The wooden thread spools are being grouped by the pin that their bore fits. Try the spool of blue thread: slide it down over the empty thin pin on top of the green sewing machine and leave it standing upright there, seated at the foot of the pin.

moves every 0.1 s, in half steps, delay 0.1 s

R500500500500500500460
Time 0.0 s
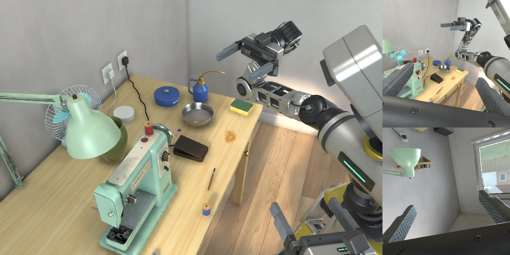C541 R525619447423511437564503423110e551677512 L549633349479507598597514520110e600689288

R502510496501502490500
R503526488501502476500
R504544479504504459500
R505560473506508445500
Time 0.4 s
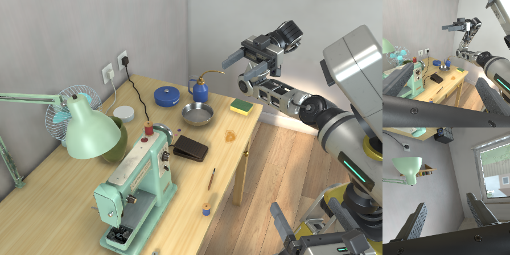C541 R525623445425521438563496423070e552674514 L549633349479507598597514520110e600689288

R509568469505512437500
R513572468505514435500
R513576468505516435500
R513578468505518437500
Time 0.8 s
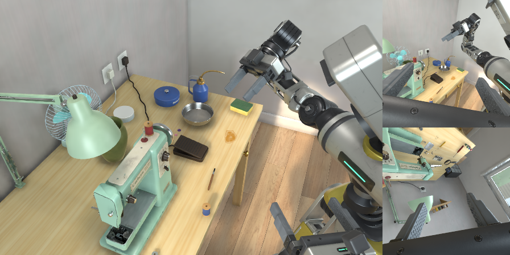C541 R527638438437556446548474417070e561659519 L549633349479507598597514520110e600689288

R513582468503520437500
R513584468502522439500
R513588468502524439500
R513594468500528442500
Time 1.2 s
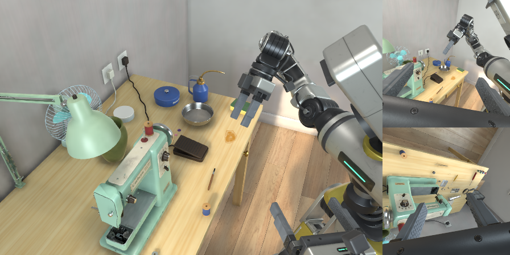C541 R530656432462581456518460410070e568642520 L549633349479507598597514520110e600689288

R511600471496534444500e482462478
R509604473494538446500e470480481
R507606475489540451500e468500487
R504608477483544458500
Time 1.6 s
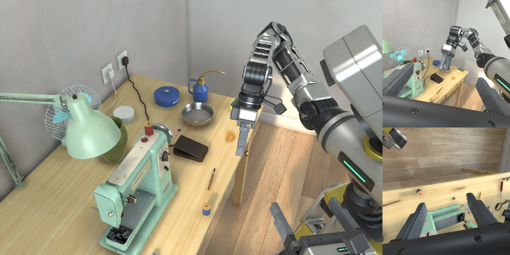C541 R532677425487591460477458412070e565632515 L549633349479507598597514520110e600689288

R500606484478548462500
R497600490474548467500
R495586494473544473500e505576524
R496568496476538478500e516536516
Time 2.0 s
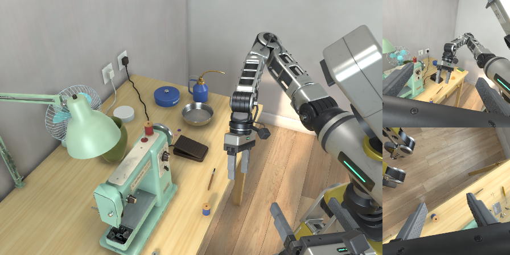C541 R532700422497586448438458434070e560642517 L549633349479507598597514520110e600689288

R496558500478534480500
R493566507473540477500
R489572511469546473500
R488572517467550471500
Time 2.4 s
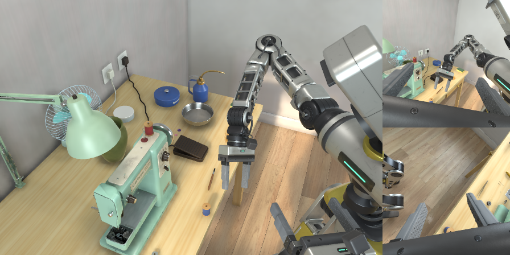C541 R530714423493575434416460464070e563645519 L549633349479507598597514520110e600689288

R486566520471550473500
R486556522477546476500
R488546519482540478500
R488544521484542478500
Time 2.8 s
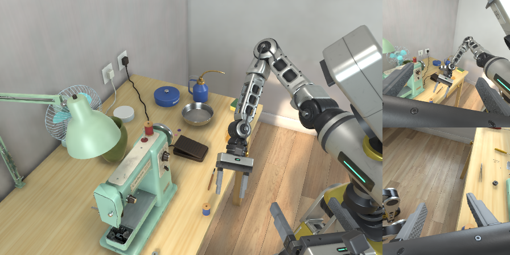C541 R527727427481562424403475503070e564649520 L549633349479507598597514519110e600689288

R489548525487548475500
R487548528493556475500
R489544527497560474500
R489540527501560476500
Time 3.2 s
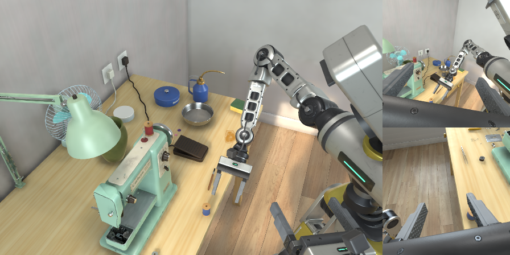C541 R524736432464561429409493541070e566656521 L549633349479507598597514520110e600689288

R489534527506560477500
R491530525510562479500
R492528523514562480500
R494522523514556482500
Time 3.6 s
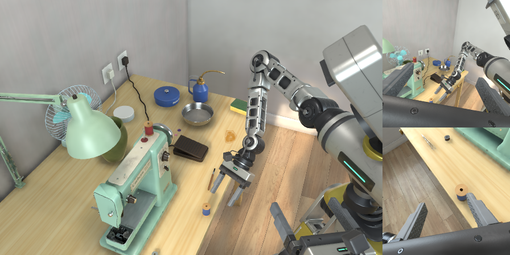C541 R522743437448571453436504577070e563661520 L549633349479507598597514520110e600689288

R498518518513546487500
R497512512511536491500
R497506508508526495500
R499502506504514498500
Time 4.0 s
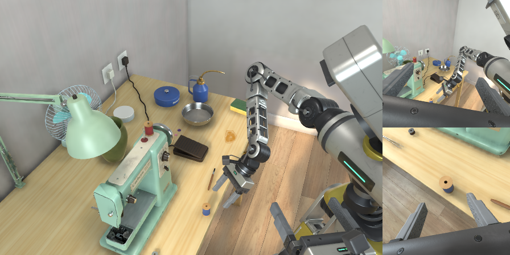C541 R521747440444579477463501593070e559671518 L549633349479507598597514520110e600689288

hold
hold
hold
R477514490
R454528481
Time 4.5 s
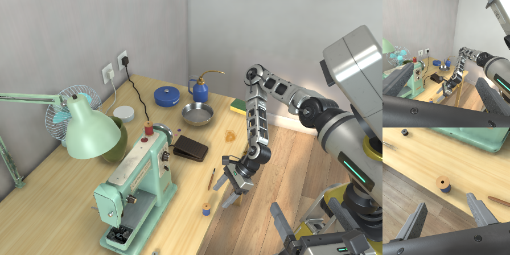C541 R521747441443580480467500594070e558673517 L549633349479507598597514520110e600689288

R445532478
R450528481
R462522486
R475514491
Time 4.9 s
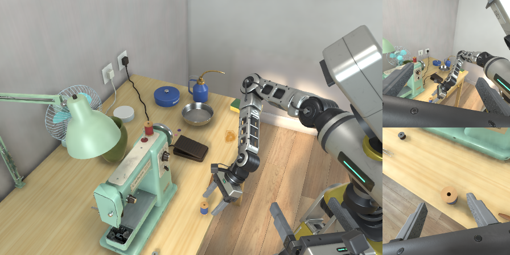C541 R511753437443580480467500594070e555682513 L549633349479507598597514520110e600689288

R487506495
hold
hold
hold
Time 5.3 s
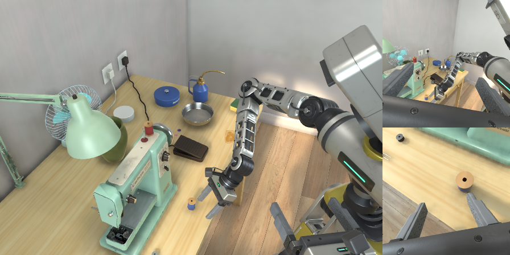C541 R508755435443580480467500594070e554684512 L549633349479507598597514520110e600689288

hold
R495496509500510500500
R490492515500520500500
R486488518500526500500
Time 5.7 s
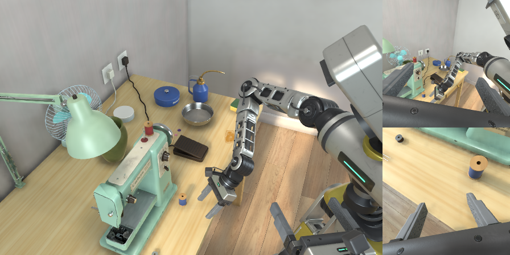C541 R507755436443580481469500595070e554684512 L549633349479507598597514520110e600689288

R484486520500530500500
R484484518500532500500
R486484516500532500500
R488484515500534500500e484510484
